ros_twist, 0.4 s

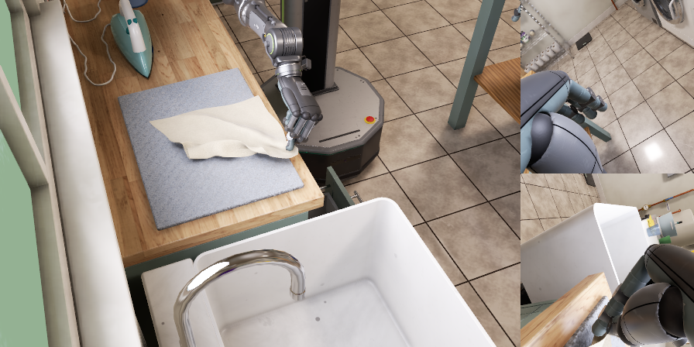R 812 -461 911, 26 -44 -86, 92 37 9, 0, tips 7 58 146, 22 47 144, 7 55 74, -12 51 67, -26 50 60. L 729 266 1005, 0 0 -100, -100 0 0, 114, tips 18 13 147, 25 -124 148, 5 -124 149, -15 -125 145, -33 -123 122. Camera 1721 -848 1879, -64 21 -73, 34 94 -3

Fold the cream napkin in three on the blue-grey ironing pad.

right_twist: {linear: {x: -0.014, y: -0.006, z: 0.017}, angular: {x: 0.03, y: -0.08, z: -0.06}}
right_gripper: {position: 0.000}
right_thumb: {thumb_x: 0.000, thumb_y: 0.000, thumb_z: 0.000}
right_index: {index_x: 0.000, index_y: 0.000, index_z: 0.000}
right_middle: {middle_x: 0.000, middle_y: 0.000, middle_z: 0.000}
right_ring: {ring_x: 0.000, ring_y: 0.000, ring_z: 0.000}
right_little: {little_x: 0.000, little_y: 0.000, little_z: 0.000}
left_twist: {linear: {x: 0.000, y: 0.000, z: 0.000}, angular: {x: 0.00, y: 0.00, z: 0.00}}
left_gripper: {position: 0.114}
left_thumb: {thumb_x: 0.000, thumb_y: 0.000, thumb_z: 0.000}
left_index: {index_x: 0.000, index_y: 0.000, index_z: 0.000}
left_middle: {middle_x: 0.000, middle_y: 0.000, middle_z: 0.000}
left_ring: {ring_x: 0.000, ring_y: 0.000, ring_z: 0.000}
left_little: {little_x: 0.000, little_y: 0.000, little_z: 0.000}
